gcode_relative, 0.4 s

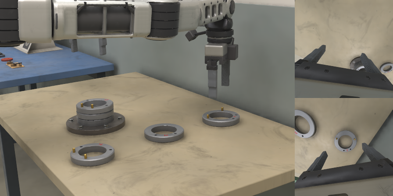R 611 -205 97, 0 1 -100, 88 48 0, 110. L 470 217 168, 0 0 -100, 27 -96 0, 110. Base. Camera -257 -1039 420, 58 77 -28, 79 -61 -4

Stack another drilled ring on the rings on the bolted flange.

T1 G91 G1 X2.8 Y1.4 Z-25.2 A-0.5 B0.1 C0.5 S110.0
T2 G91 G1 X0.2 Y0.4 Z0.2
